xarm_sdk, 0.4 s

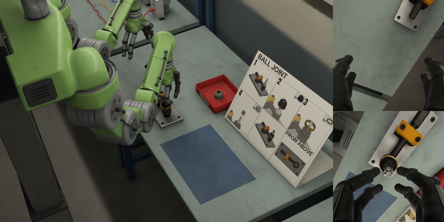R 435 190 116, 0 0 -100, 81 59 0, 30, tips 19 -22 146, 18 23 146, -18 19 146, -18 -19 146. L 442 480 181, 0 0 -100, -91 -42 0, 126, tips 18 74 146, 18 -74 146, -18 -74 147, -18 74 147. Base. Camera -70 -1061 1260, 27 69 -67, 90 -43 -8
right.set_servo_cartesian([435.4, 190.0, 115.7, 179.9, -0.1, 126.2])
right.set_gripper_position(199)
right.move_thumb(18.7, -22.4, 146.2)
right.move_index(18.4, 23.2, 146.1)
right.move_middle(-18.4, 19.5, 146.0)
right.move_ring(-18.4, -19.4, 145.9)
left.set_servo_cartesian([442.3, 479.8, 180.9, -179.9, 0.0, -65.2])
left.set_gripper_position(850)
left.move_thumb(18.0, 74.1, 146.5)
left.move_index(18.4, -74.3, 146.5)
left.move_middle(-18.4, -73.8, 146.8)
left.move_ring(-18.4, 73.8, 146.6)
base.move(0.0, 0.0, 0.0)

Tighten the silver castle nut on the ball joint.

right.set_servo_cartesian([437.2, 191.8, 115.7, 180.1, -0.1, 135.8])
right.set_gripper_position(196)
right.move_thumb(18.2, -22.6, 146.0)
right.move_middle(-18.4, 21.5, 146.1)
right.move_ring(-18.4, -21.4, 146.0)
left.set_servo_cartesian([442.3, 479.8, 180.8, -179.9, 0.1, -65.2])
left.move_thumb(18.1, 74.0, 146.5)
left.move_index(18.4, -73.8, 146.6)
left.move_middle(-18.4, -73.1, 146.9)
left.move_ring(-18.4, 73.7, 146.7)
base.move(0.1, 0.0, 0.0)
